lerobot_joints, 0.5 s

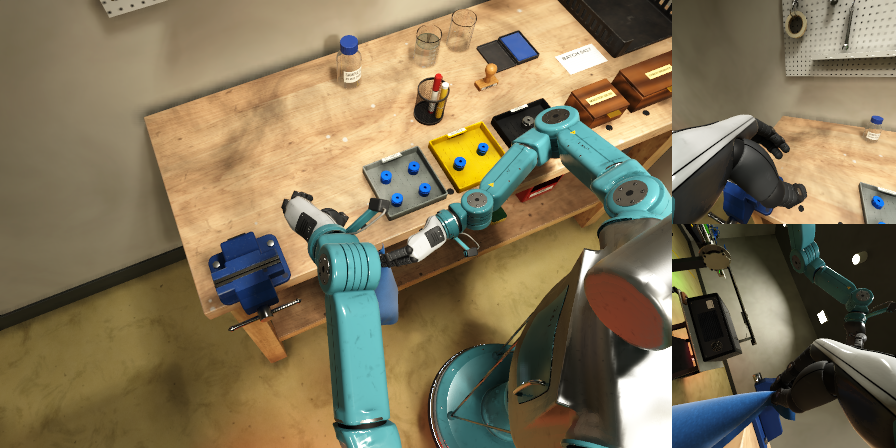R joints 53 57 -70 131 -18 -22 50, 480 -68 968, 72 37 -59, 16 74 66, 0, tips 13 38 125, 21 47 125, 5 48 125. L joints 116 24 -82 84 -96 57 -105, 594 -26 1198, -1 -61 -79, -100 7 -4, 50, tips 15 -14 124, 21 -79 125, 4 -80 126. Torso joints 268. Camera 406 324 1919, 19 -41 -89, -93 -37 -3
{"right_j1.pos": 52.5, "right_j2.pos": 56.6, "right_j3.pos": -69.9, "right_j4.pos": 130.7, "right_j5.pos": -18.5, "right_j6.pos": -22.0, "right_j7.pos": 49.8, "right_grip.pos": 0, "right_thumb_x.pos": 12.7, "right_thumb_y.pos": 38.5, "right_thumb_z.pos": 124.7, "right_index_x.pos": 21.4, "right_index_y.pos": 46.9, "right_index_z.pos": 124.5, "right_middle_x.pos": 4.7, "right_middle_y.pos": 48.3, "right_middle_z.pos": 124.9, "left_j1.pos": 116.4, "left_j2.pos": 24.0, "left_j3.pos": -81.9, "left_j4.pos": 84.5, "left_j5.pos": -95.8, "left_j6.pos": 57.4, "left_j7.pos": -104.9, "left_grip.pos": 52, "left_thumb_x.pos": 14.9, "left_thumb_y.pos": -14.1, "left_thumb_z.pos": 123.9, "left_index_x.pos": 21.1, "left_index_y.pos": -78.9, "left_index_z.pos": 125.3, "left_middle_x.pos": 4.2, "left_middle_y.pos": -79.6, "left_middle_z.pos": 125.8, "t1.pos": 267.6}

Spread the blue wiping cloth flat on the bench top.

{"right_j1.pos": 66.6, "right_j2.pos": 62.7, "right_j3.pos": -68.1, "right_j4.pos": 129.7, "right_j5.pos": -14.4, "right_j6.pos": -1.0, "right_j7.pos": 46.9, "right_grip.pos": 0, "right_thumb_x.pos": 20.6, "right_thumb_y.pos": 76.7, "right_thumb_z.pos": 104.3, "right_index_x.pos": 17.6, "right_index_y.pos": 23.3, "right_index_z.pos": 111.3, "right_middle_x.pos": 5.0, "right_middle_y.pos": 36.1, "right_middle_z.pos": 117.7, "left_j1.pos": 105.6, "left_j2.pos": 30.2, "left_j3.pos": -80.0, "left_j4.pos": 89.3, "left_j5.pos": -100.4, "left_j6.pos": 42.4, "left_j7.pos": -97.7, "left_grip.pos": 53, "left_thumb_x.pos": 14.9, "left_thumb_y.pos": -13.8, "left_thumb_z.pos": 123.9, "left_index_x.pos": 21.0, "left_index_y.pos": -79.4, "left_index_z.pos": 125.3, "left_middle_x.pos": 4.2, "left_middle_y.pos": -79.8, "left_middle_z.pos": 125.8, "t1.pos": 267.6}
